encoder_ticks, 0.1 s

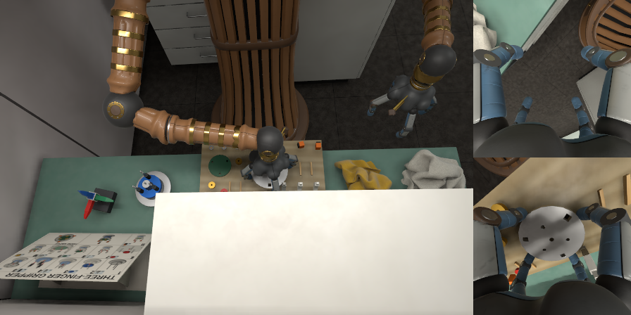R joints 23 59 -104 100 56 -84 68, 532 52 46, 1 0 -100, 96 26 1, 127, tips 0 -76 179, 75 0 179, -1 71 179, -72 -1 179. L joints -59 -55 67 130 50 -97 104, 341 500 109, 0 0 -100, -1 -100 0, 150, tips 0 85 179, 85 0 179, 0 -84 179, -84 0 179. Torso joints 498. Base. Camera 861 50 1125, -33 -10 -94, -1 99 -10
2308,2721,865,3191,2689,1097,2824,127,0,-76,179,75,0,179,-1,71,179,-72,-1,179,1376,1419,2812,3532,2613,944,3228,150,0,85,179,85,0,179,0,-84,179,-84,0,179,498,0,0,2048

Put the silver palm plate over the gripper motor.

2309,2732,876,3209,2701,1082,2831,112,0,-56,177,39,0,173,0,38,172,-37,0,172,1376,1419,2810,3531,2612,945,3227,150,0,85,179,84,0,179,0,-85,179,-85,0,179,499,0,0,2048
